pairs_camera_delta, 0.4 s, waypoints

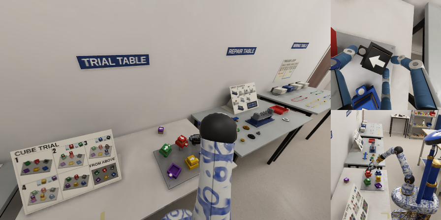R 256 205 818, -17 37 91, 98 -1 19, 63, tips 0 -75 143, 19 10 146, -19 10 146. Base. Camera 678, 0 -87 -50

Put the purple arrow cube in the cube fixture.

position x=+0 y=+0 z=+0 grip=-8 thumb thumb_x=+0 thumb_y=+4 thumb_z=+4 index index_x=-4 index_y=-2 index_z=+1 middle middle_x=+3 middle_y=-2 middle_z=+1 | base forward=+0 left=+0 turn_left=+0.0
